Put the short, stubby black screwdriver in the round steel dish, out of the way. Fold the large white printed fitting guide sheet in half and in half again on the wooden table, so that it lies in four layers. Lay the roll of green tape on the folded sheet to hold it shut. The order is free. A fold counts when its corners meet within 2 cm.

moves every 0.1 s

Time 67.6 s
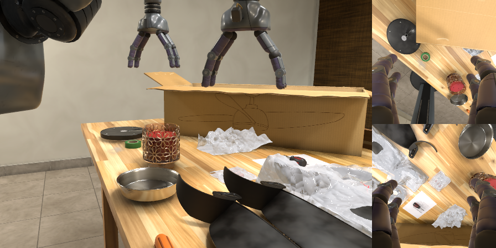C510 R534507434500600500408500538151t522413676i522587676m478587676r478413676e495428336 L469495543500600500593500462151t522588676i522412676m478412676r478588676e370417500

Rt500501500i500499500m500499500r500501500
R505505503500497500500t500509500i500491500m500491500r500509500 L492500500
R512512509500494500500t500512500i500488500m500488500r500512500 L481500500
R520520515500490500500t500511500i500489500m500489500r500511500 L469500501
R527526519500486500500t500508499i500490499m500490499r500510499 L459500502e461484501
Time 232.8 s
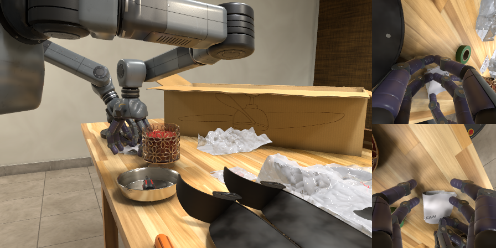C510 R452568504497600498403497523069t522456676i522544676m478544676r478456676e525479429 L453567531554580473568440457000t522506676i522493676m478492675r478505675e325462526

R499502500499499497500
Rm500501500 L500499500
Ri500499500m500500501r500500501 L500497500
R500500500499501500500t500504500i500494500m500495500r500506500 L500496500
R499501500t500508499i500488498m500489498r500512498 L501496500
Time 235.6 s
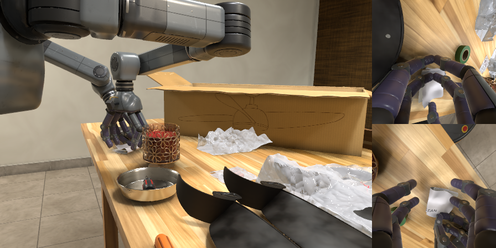C510 R447562504498600498407499536071t522455676i522545676m478546676r478455676e524478433 L453566531554580473568440457000t522506676i522493676m478492675r478505675e325462525

R494499500500508500500
R494499500500508500500
R494499501500508501500e499496503
R495499501500508501500e499498502
R495499500501507501500e499500501
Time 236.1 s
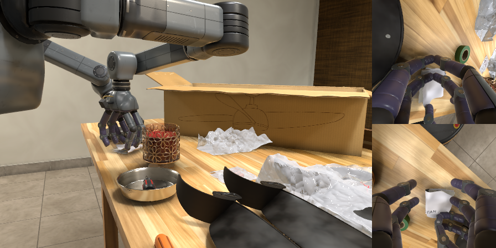C510 R444562504497600498414498550071t522455676i522545676m478546676r478455676e523478435 L453566531554580473568440457000t522506676i522493676m478492675r478505675e325461526

R495500500501506501500
R497499501500504500500
R499499500
hold
hold
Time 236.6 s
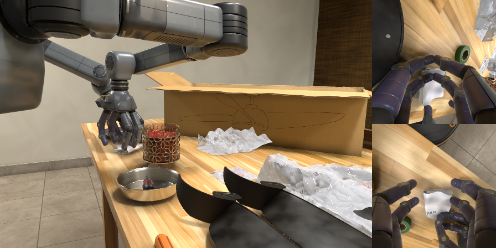C510 R442562504496600499417498555071t522455676i522545676m478546676r478455676e522478435 L453566531554580473568440457000t522506676i522493676m478492675r478505675e325461525

R504501498500499500500t500504500i500496500m500496500r500504500
R508502497t500512500i500488500m500488500r500512500
R509502497500498500500t500512500r500512500
R508501497t500512500i500488500m500488500r500512500
R505501498t500505500i500490500m500490500r500505500
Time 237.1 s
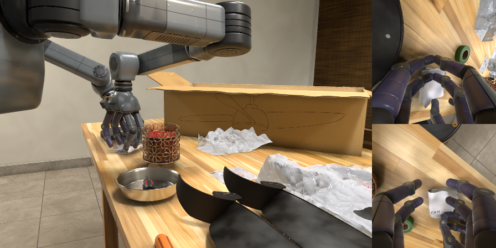C510 R446562503496600499416498554047t522467676i522534676m478534676r478467676e524478432 L453566531554580473568440457000t522506676i522493676m478492675r478505675e325461525

Rt500505500i500495500m500495500r500505500
Rt500503500i500496500m500495500r500504500
Rt500504499i500496499m500496499r500506499
Rt500501500i500498500m500498500r500502500
Rt500505499i500494499m500494499r500506499
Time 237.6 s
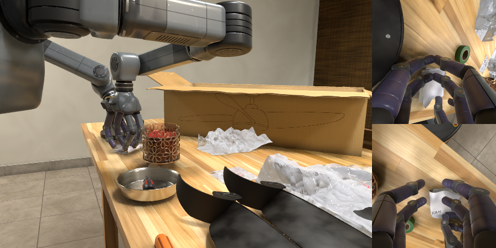C510 R446563503496600499416498553034t522473675i522526675m478526675r478474676e524478432 L453566531554580473568440457000t522506676i522493676m478492675r478505675e325461525

Rt500500501i500501501m500500501r500500501
Rr500499500
R500503500
R500507500t500499500i500501500
R500509500500500501500m500501500
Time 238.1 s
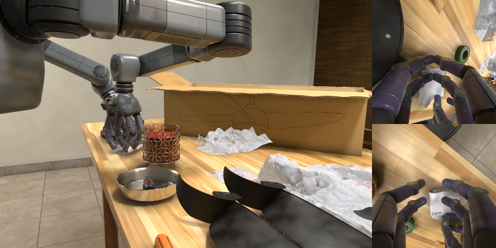C510 R446564503496600499416498554034t522474676i522527676m478526676r478473676e524479432 L453566531554580473568440457000t522506676i522493676m478492675r478505675e325461525

R500508500
R500508500
R500507500501500500500
R500504500
hold
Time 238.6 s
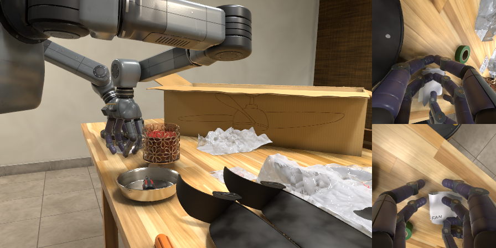C510 R446568503496600499416497553034t522473676i522526676m478526676r478473676e524480431 L453566531554580473568440457000t522506676i522493676m478492675r478505675e325461525

hold
Rt500503499i500497499m500497499r500502499
R499500500t500506498i500492498m500492498r500507498
Rt500501500i500499500m500499500r500501500
Rt500504499i500494498m500494498r500506499
Rt500501501i500499501m500499501r500500501
